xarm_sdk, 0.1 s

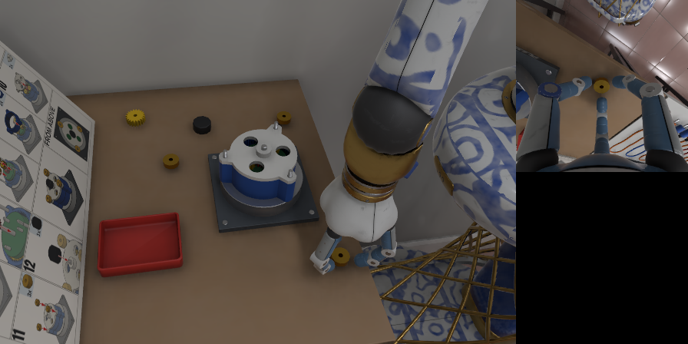R 375 98 25, 0 -1 -100, -5 100 -1, 36, tips 0 -26 146, 22 13 147, -22 13 146. Base. Camera 568 404 565, -14 -64 -75, -99 16 5
arm.set_servo_cartesian([375.5, 98.1, 24.9, -179.4, 0.0, -177.4])
arm.set_gripper_position(212)
arm.move_thumb(0.0, -26.0, 146.2)
arm.move_index(22.4, 13.0, 146.6)
arm.move_middle(-22.0, 12.6, 146.3)
base.move(0.0, 0.0, 0.0)

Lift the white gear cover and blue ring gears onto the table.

arm.set_servo_cartesian([375.8, 96.0, 64.7, -179.4, 0.0, -183.4])
arm.set_gripper_position(213)
arm.move_index(22.5, 13.2, 146.6)
arm.move_middle(-22.9, 12.6, 146.3)
base.move(0.1, -0.1, 0.0)
